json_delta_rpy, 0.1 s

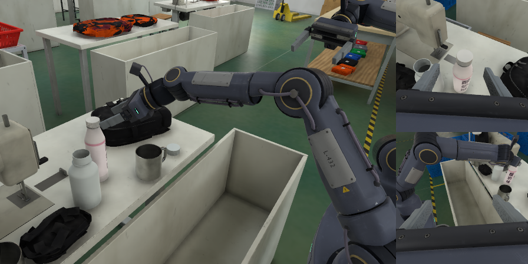R 348 -163 438, 21 86 -46, 97 -24 1, 110. L 769 181 231, 75 38 -54, 44 -90 -2, 80. Camera 205 695 647, 41 -75 -52, -84 -53 9

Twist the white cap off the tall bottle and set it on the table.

{"left": {"position": {"x": -1.2, "y": 2.1, "z": -9.2}, "rotation": {"roll": 0.7, "pitch": 0.1, "yaw": 0.2}}}
